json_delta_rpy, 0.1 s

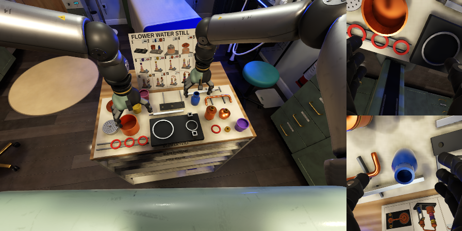R 615 -127 968, -1 0 -100, 7 100 0, 92, tips 0 -58 145, 23 51 146, 0 51 146, -23 51 146. L 442 152 1030, -1 0 -100, 38 -92 0, 111, tips 0 66 146, 23 -62 147, 0 -62 147, -23 -62 147. Base. Head -1 57. Camera 126 1 1518, 54 -1 -84, -1 -100 0

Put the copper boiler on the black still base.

{"right": {"position": {"x": 2.1, "y": 1.5, "z": -2.3}, "grip": 0.61, "thumb": {"thumb_x": 0.0, "thumb_y": 2.5, "thumb_z": -0.7}, "index": {"index_x": 0.0, "index_y": -3.3, "index_z": -0.3}, "middle": {"middle_x": 0.0, "middle_y": -3.3, "middle_z": -0.3}, "ring": {"ring_x": 0.0, "ring_y": -3.3, "ring_z": -0.3}}, "left": {"position": {"x": 4.5, "y": 13.5, "z": -13.8}, "rotation": {"roll": -0.1, "pitch": 0.2, "yaw": 2.6}, "grip": 0.83}}
